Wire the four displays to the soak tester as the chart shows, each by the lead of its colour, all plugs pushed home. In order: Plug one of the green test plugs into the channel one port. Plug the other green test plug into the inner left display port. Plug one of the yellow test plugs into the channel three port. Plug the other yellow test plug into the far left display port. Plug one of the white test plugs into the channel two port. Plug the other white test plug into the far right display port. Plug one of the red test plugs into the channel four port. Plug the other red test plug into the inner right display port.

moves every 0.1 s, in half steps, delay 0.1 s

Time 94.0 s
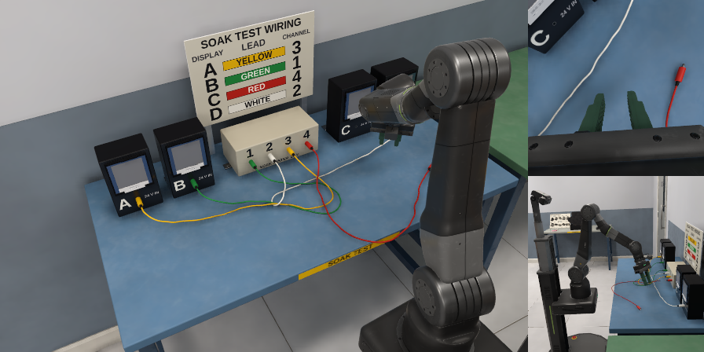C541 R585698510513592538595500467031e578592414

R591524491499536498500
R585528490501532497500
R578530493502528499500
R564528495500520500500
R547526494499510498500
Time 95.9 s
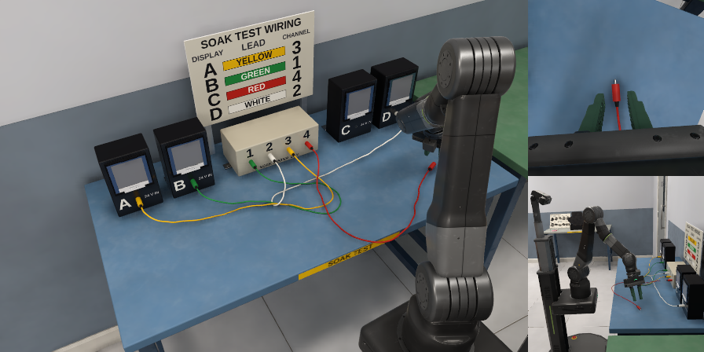C541 R614711509524592531579500439031e585596425

R503550505
R502540503
R500524500
R501512497
R501506497
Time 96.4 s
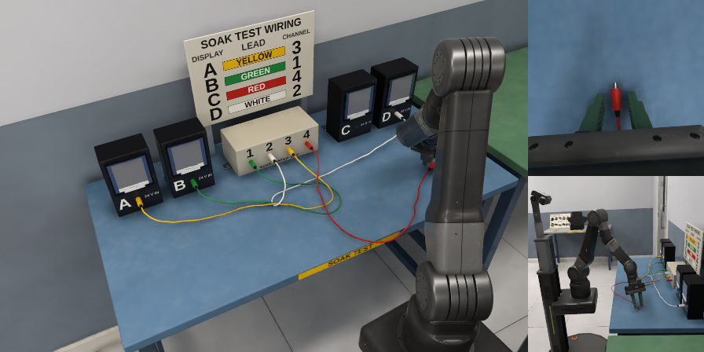C541 R615721510524592531579500438031e585599432

hold
hold
R499498498500502500470
hold
hold
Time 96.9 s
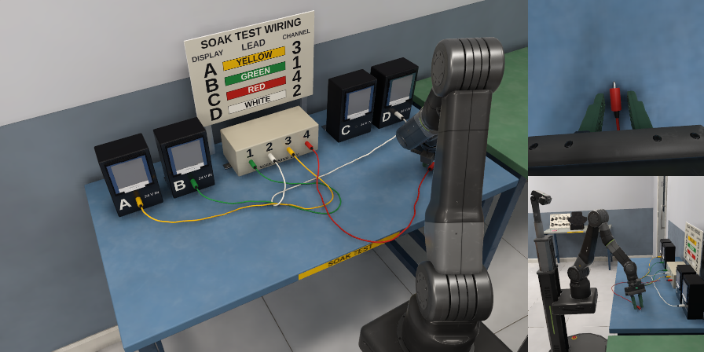C541 R615721510524592531578500437031e585599433

hold
hold
hold
R499496498
R499486498
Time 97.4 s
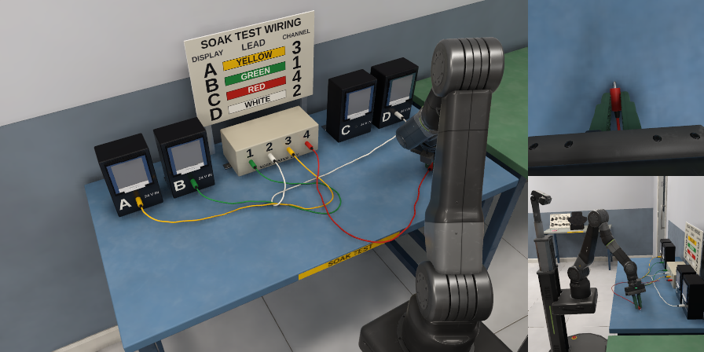C541 R615721510524592531578500437013e585599433

R499472498
R501456497
R501448497
R499464498
hold
